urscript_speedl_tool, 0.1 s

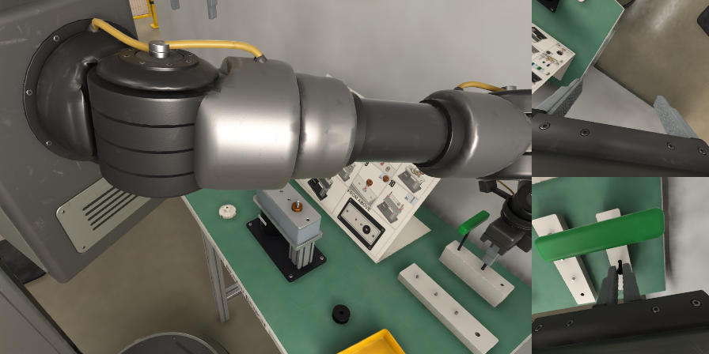R 470 638 441, 0 100 0, 84 0 54, 9. L -178 298 928, 0 100 0, -83 0 55, 110. Base. Camera 1554, 0 68 73, 100 0 0

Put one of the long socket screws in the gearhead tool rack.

speedl(in_tool([-0.001, 0.001, 0.029, 0.00, 0.00, 0.00]), a=5) # right
rq_move(237) # right
speedl(in_tool([0.000, 0.000, 0.000, 0.00, 0.00, 0.00]), a=5) # left
rq_move(0) # left
set_base([0.000, 0.000, 0.00])
